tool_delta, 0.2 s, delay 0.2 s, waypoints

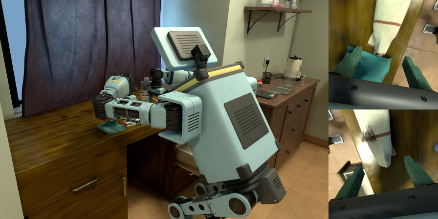R -35 567 1554, 0 100 0, -73 0 69, 76. L -196 564 1380, 0 100 0, 73 0 -69, 76. Base. Camera 1399, 1 36 93, 100 -4 0

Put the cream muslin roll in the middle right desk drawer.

R502500541500500500500 L502492543 B500500500
